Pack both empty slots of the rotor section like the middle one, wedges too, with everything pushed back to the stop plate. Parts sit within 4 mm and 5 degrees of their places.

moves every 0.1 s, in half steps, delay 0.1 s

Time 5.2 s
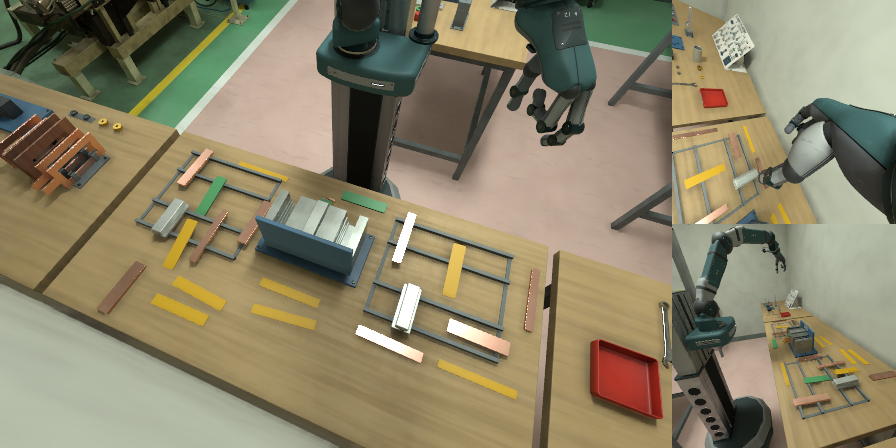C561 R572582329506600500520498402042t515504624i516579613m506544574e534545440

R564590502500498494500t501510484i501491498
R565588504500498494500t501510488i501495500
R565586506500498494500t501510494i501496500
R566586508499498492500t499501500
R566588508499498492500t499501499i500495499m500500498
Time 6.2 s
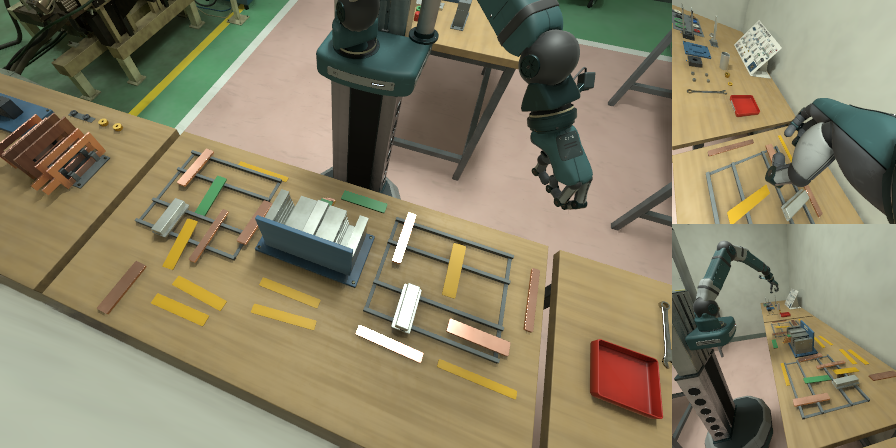C561 R605627331518598501524496403018t517523606i517570608m506543574e546552434

R562586515500498494500t500501500i500498500m500500499
R563582517500498494500i500501501m500501500
R554570516500498494500m500500501
R542556513501498496500i500501500m500500501
R523530507
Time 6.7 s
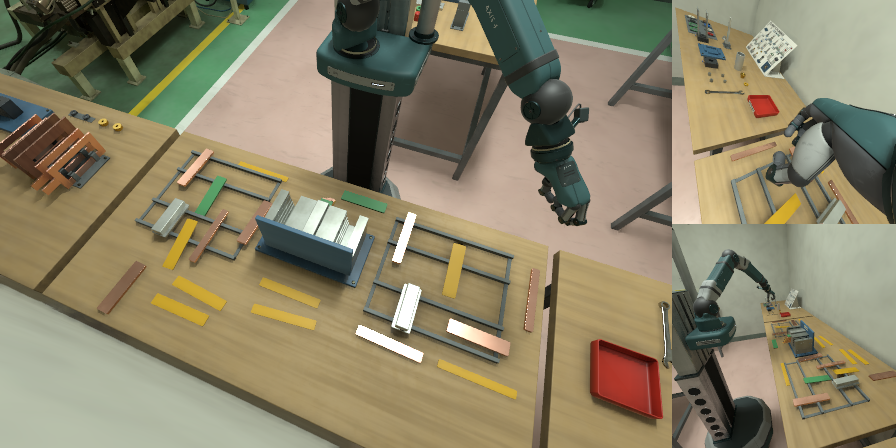C561 R620648335524597502526495404017t517525606i517570608m506544575e555560429

R508510504499500498500
hold
hold
B501500499
B507500495
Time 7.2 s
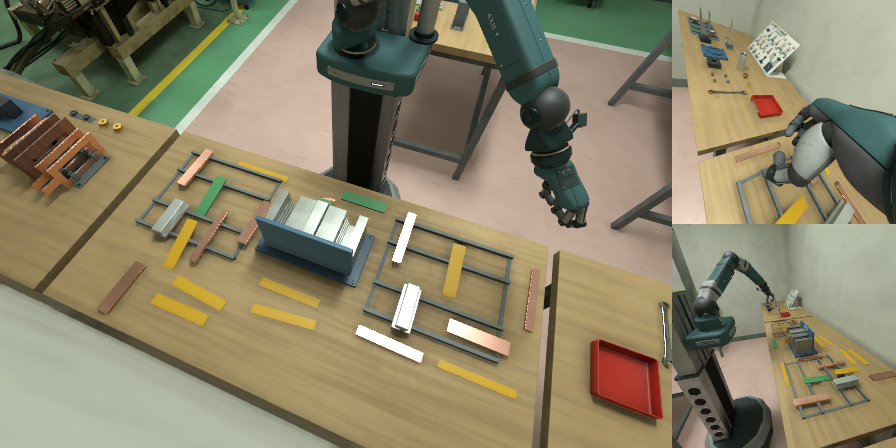C561 R622650336525597502526495404017t517525606i517570608m506544575e556562428

B519500486
B533499476
R496502493 B545499466
B555498460
B562498455
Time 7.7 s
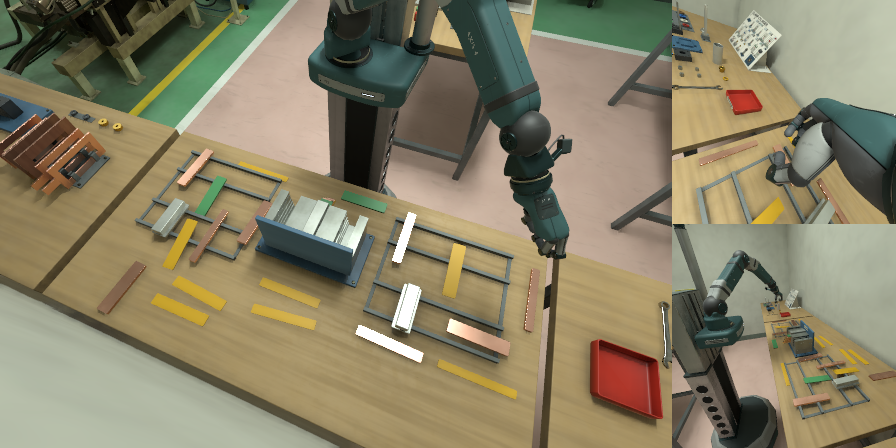C561 R603650316525597500519495402017t517525606i517570608m506544575e547562416

R497500499 B565497452
B565497452
B562497455
B555498462
B545499468
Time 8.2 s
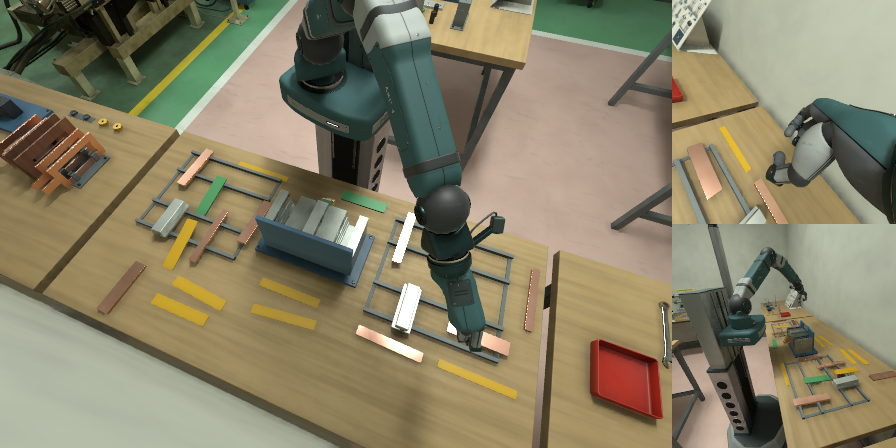C561 R556650277524597496502495400017t517525606i517570608m506544575e518562386

B533499477
B519499485
R503498503
hold
hold
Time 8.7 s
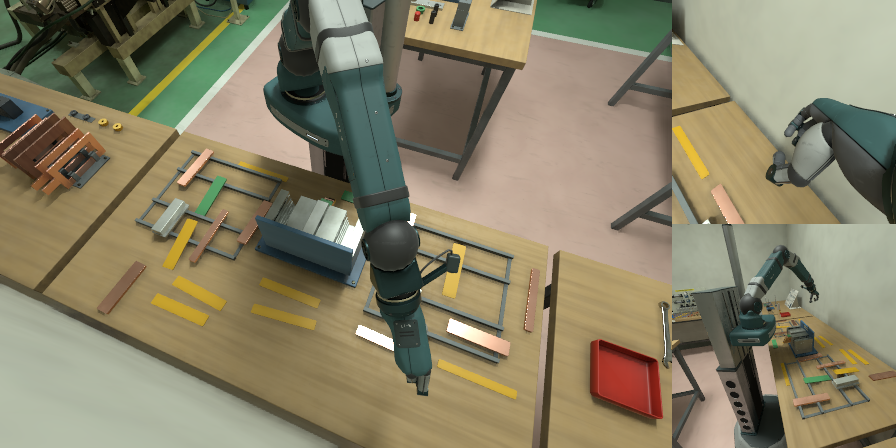C561 R539650265524597494497495400017t517525606i517570608m506544575e503562373

hold
hold
hold
hold
R515522499499500498500
